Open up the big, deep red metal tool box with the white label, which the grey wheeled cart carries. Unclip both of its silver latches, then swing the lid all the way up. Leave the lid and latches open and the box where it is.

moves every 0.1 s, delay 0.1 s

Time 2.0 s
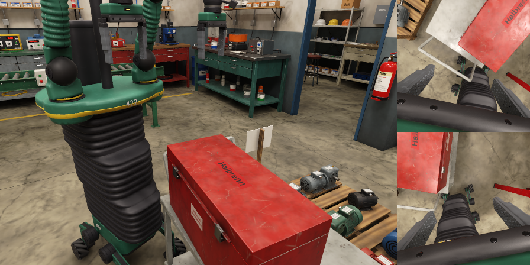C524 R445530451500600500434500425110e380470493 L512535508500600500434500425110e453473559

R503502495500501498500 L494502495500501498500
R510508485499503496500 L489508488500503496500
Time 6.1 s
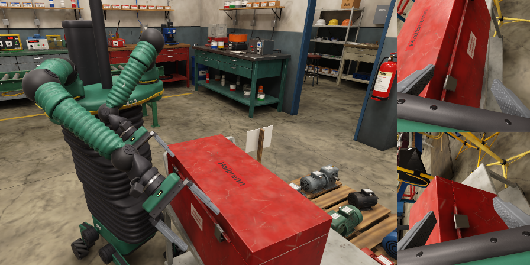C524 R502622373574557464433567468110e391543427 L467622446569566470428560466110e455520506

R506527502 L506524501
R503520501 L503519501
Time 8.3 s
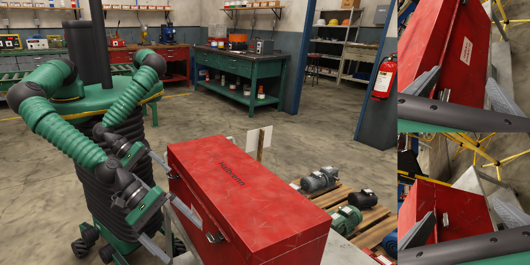C524 R489629371574557463433567468110e378549424 L469629437578554468438573472082e457541502

R467469509 L539486480503504483500e501520499
R469473506 L539490482503504484500e501519501
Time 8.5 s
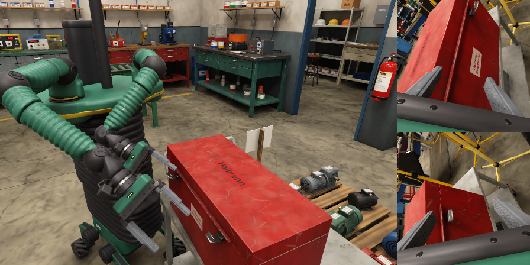C524 R482622373574557463433567468110e370542423 L476625432583545468447581476082e457544502

R475480503 L533494488503504487500e500516500
R481486501 L524497495502503490500e499512500
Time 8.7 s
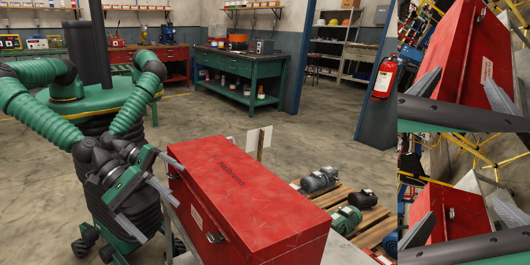C524 R477618374574557463433567468110e363537424 L482624429586539467453586478082e457548502

R490493500 L513499499501502494500
R496496500
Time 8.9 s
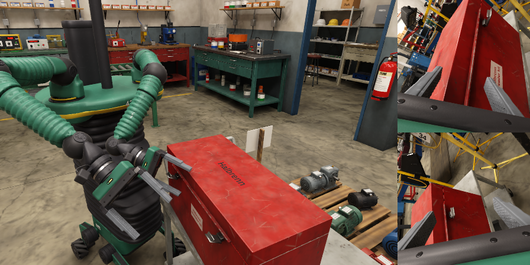C524 R471614374574557464433567468110e359534425 L490623426589531466462591482082e457550502

hold
hold
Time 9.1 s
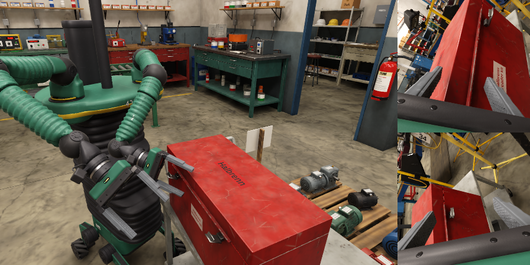C524 R470613374574557464433567468110e358533425 L491623426589529466464592483082e457551502

L506498505499500500500
L512498508499500501500
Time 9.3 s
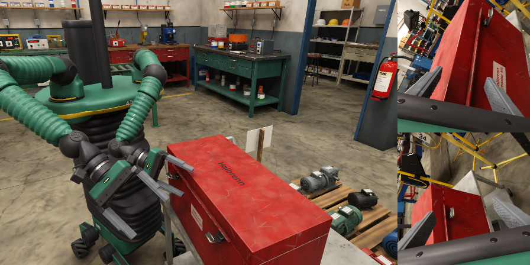C524 R470613374574557464433567468110e358533425 L491623426589529465464592483082e457551502

L513498507
L509497505
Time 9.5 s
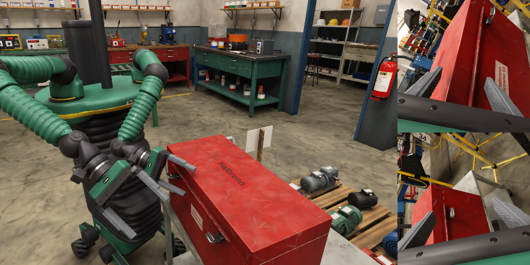C524 R470613374574557464433567468110e358533425 L493623427589529465463591482082e459550502

L504490504
L502483503
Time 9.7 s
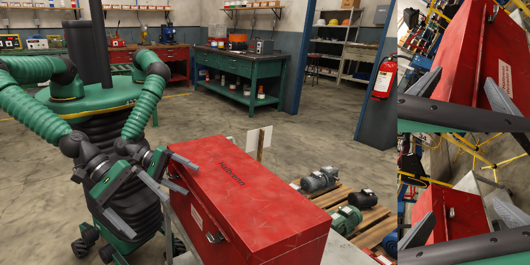C524 R470613374574557464433567468110e358533425 L496623428589529465463591482082e461549503

L503480503
L506478504499500499500
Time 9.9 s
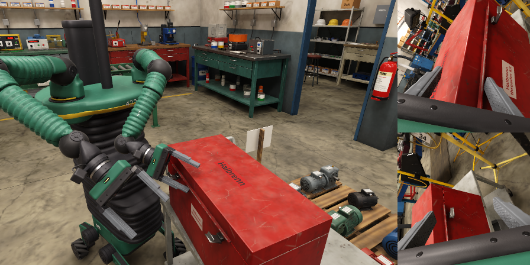C524 R470613374574557464433567468110e358533425 L496620428589530465462591482083e462546503

L510474506499500498500
L514471508500499496500e508485505
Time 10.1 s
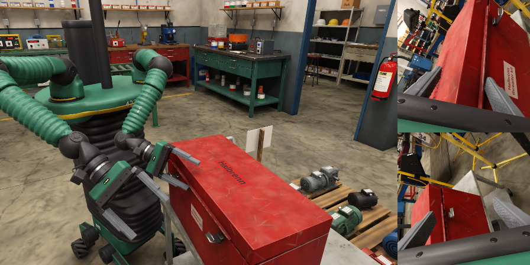C524 R470614373574557464433567468110e358533425 L496618428588531464462591483084e463543504

L517466510502499492500e505487503
L519462510504499489494e502487502
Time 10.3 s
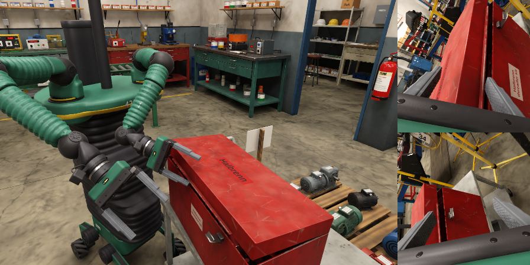C524 R470613373574557464433567468110e358533425 L497613429588530464462591483084e465539505

L522458511506498485500e499486502
L522455511507498483487e498486502
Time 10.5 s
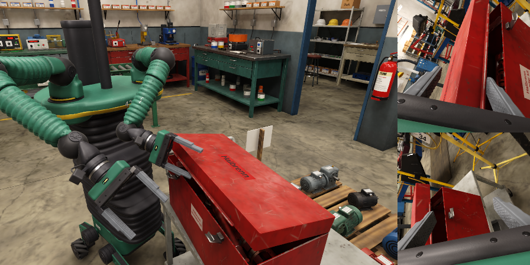C524 R470613373574557464433567468110e358533425 L499606430590525465468594486080e466535506

L524455513507499482500
L524458513507500483486
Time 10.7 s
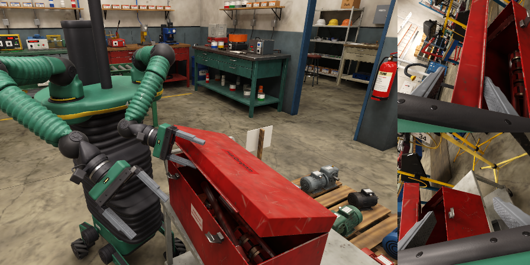C524 R470613374574557464433567468110e358533425 L503598432593517467479597490067e466532507

L526461514506499484500
L527463514506499485485
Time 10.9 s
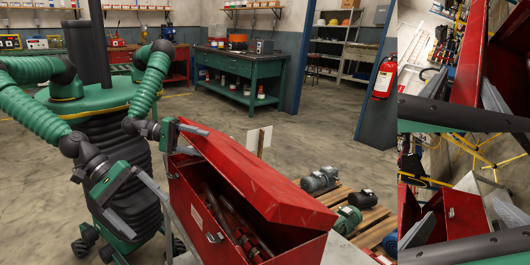C524 R470613374574557464433567468110e358533425 L507590434594508467490599495054e466528508

L530466516505499487500
L531469516504500490485e511486511
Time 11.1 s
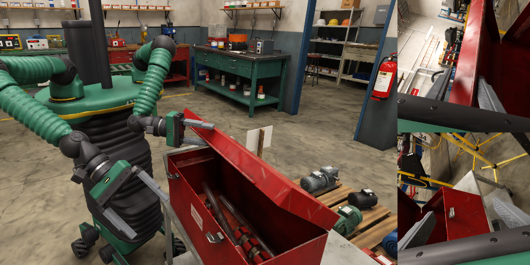C524 R471613374574557464433567468110e358533425 L513584437595500467500600500041e466525509

L531475517503499492500e513489512
L528479515502500494473
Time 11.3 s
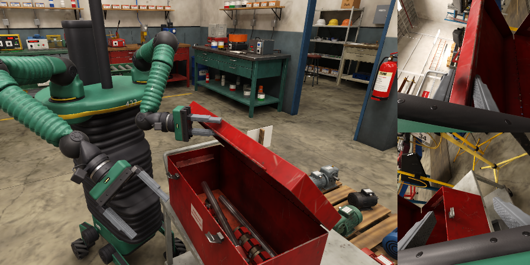C524 R471613374574557464433567468110e358533425 L519578440594494467507600503027e469521511

L527484515
L523486513
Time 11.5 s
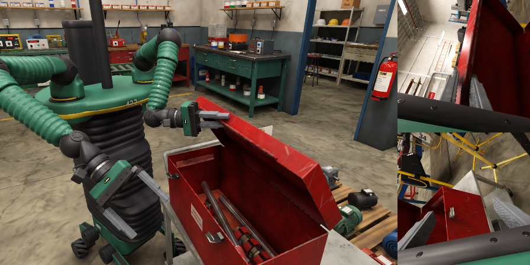C524 R471613374574557464433567468110e358533425 L526574443594490467512599505018e471519514

L522489513497500506500
L526489514495499509500
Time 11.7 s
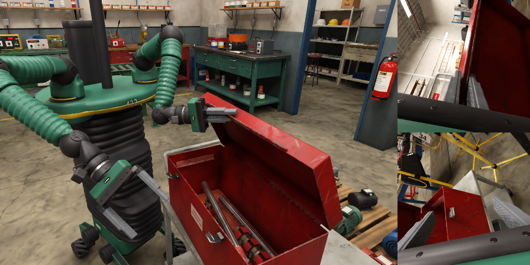C524 R471613374574557464433567468110e358533425 L531571445594489466514599506013e473516516

L531489517493499511500
L535489518493499513500e516481527
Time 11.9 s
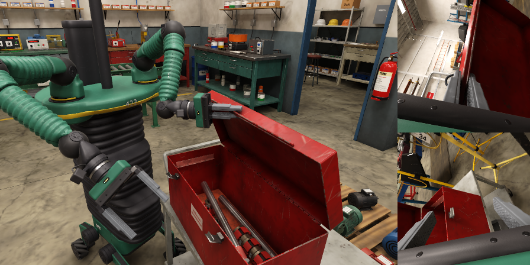C524 R470613374574557464433567468110e358533425 L536569448594494467507600504013e475512520

L537492520492499515500
L538495520492500515500
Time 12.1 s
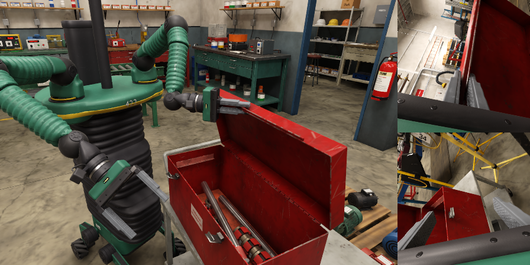C524 R470613374574557464433567468110e358533425 L543567451594502467498600499013e478507526

L539498520491500516500
L539502520491500517500
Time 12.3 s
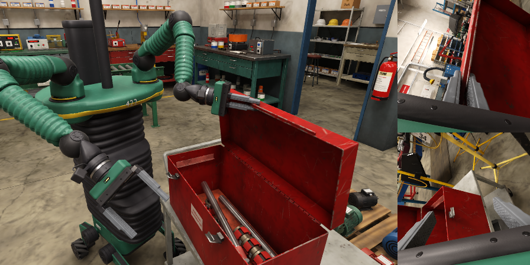C524 R471613374574557464433567468110e358533425 L552566455594511467486599494013e481503533

L539505520491500517500
L538508519491499517500
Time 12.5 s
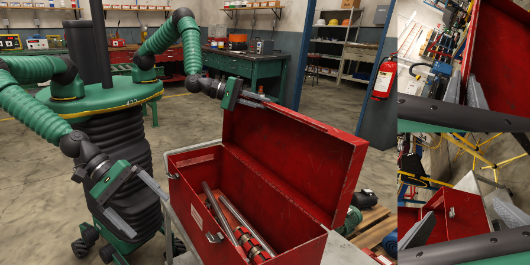C524 R471613374574557464433567468110e358533425 L561567460592521466474596488013e484500540

L535511518491499517500
L531512516491500517500
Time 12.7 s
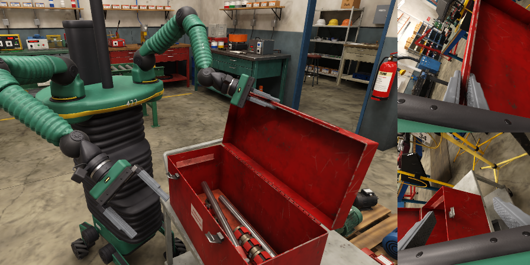C524 R471613374574557464433567468110e358533425 L570569464588530464462591482013e487500546

L527513514492500516500
L523513512493500515500
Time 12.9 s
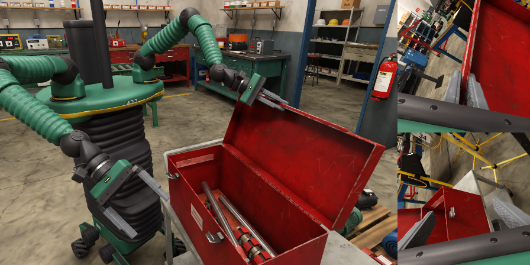C524 R471613374574557464433567468110e358533425 L579573468584539462450584476013e490501550

L518511509494500513500
L515509507495500511500
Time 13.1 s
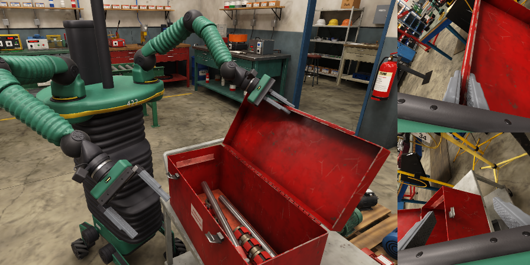C524 R471613374574557464433567468110e358533425 L585577471579547460441576472013e493503553

L511507505496500509500
L507502504496500507500
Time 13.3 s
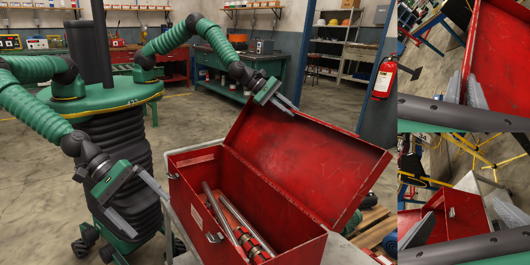C524 R471613374574557464433567468110e358533425 L589581473575552458435569469013e495505555

L501497501
hold
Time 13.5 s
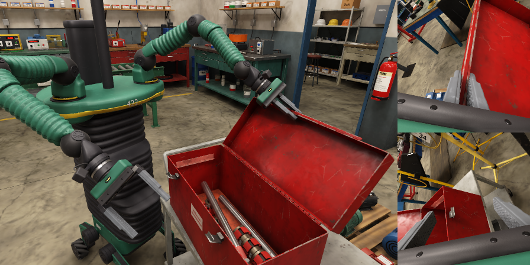C524 R471613374574557464433567468110e358533425 L592584474572555457431564467013e496507555

hold
hold
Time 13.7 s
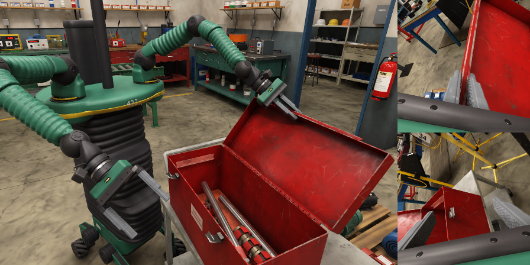C524 R471613374574557464433567468110e358533425 L592584474571555456430564467013e496507555

L498495499500500500522
L497494500500500500540
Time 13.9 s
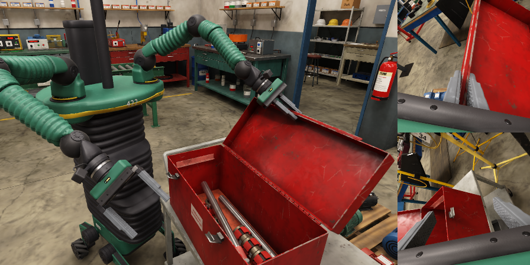C524 R471613374574557464433567468110e358533425 L592584474571555456430564467013e496507555

L491490503500500500540
L483491509500500500540
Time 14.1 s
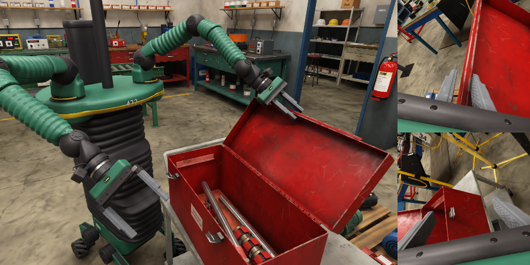C524 R470613374574557464433567468110e358533425 L592582474571555456431564467034e496507555

L476483516500500500538
L469477520500500501540
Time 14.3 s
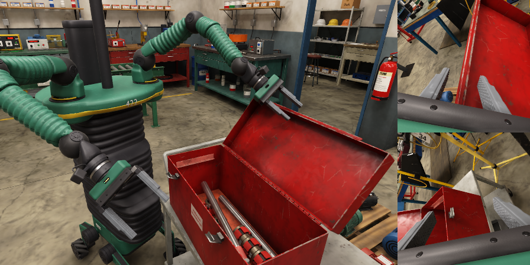C524 R470613374574557464433567468110e358533425 L588579476572554456431564467063e495504557

L464473523500500501540
L462472524
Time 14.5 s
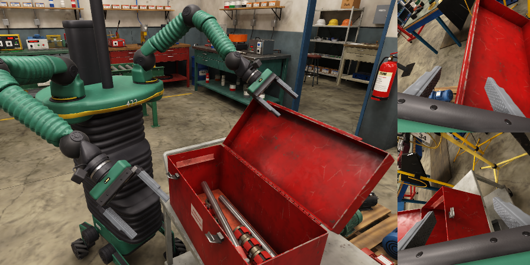C524 R471613374574557464433567468110e358533425 L581574480571555456431564467092e491497562

L464473522
L468477519
